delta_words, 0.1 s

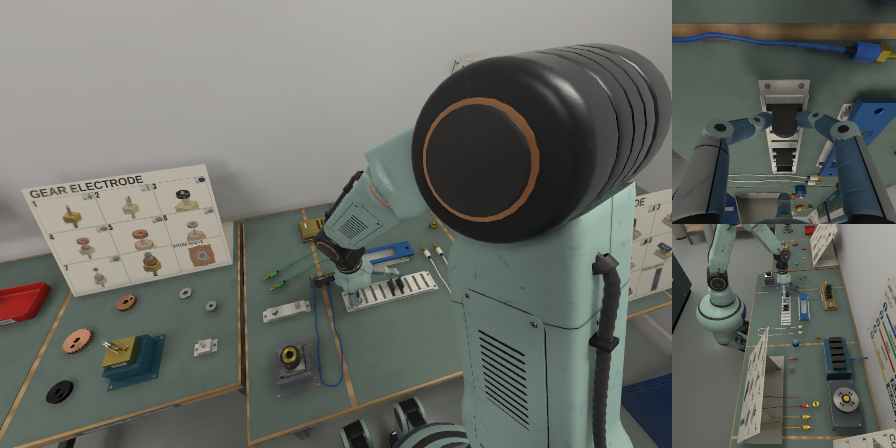R 65 607 335, 24 97 7, 24 -13 96, 90, tips 0 -23 146, 20 13 147, -98 57 127. Base. Camera 650, 0 72 69, 100 0 0

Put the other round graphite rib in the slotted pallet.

R up 4 close 14t500505498i495494497 B500500500
